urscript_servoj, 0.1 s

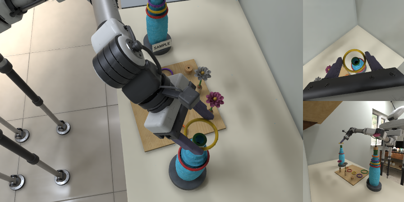R joints -8 108 81 88 109 73 -56, 794 -412 339, 61 -35 -71, -49 -87 0, 69. Torso joints 634. Camera 682 -585 817, 4 47 -88, 99 -14 -3
servoj([-0.1383, 1.8804, 1.4134, 1.5418, 1.8999, 1.2662, -0.9856])
rq_move(95)
set_torso([0.634])

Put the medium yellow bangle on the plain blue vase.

servoj([-0.1495, 1.8529, 1.4349, 1.5733, 1.9350, 1.2366, -1.0084])
rq_move(101)
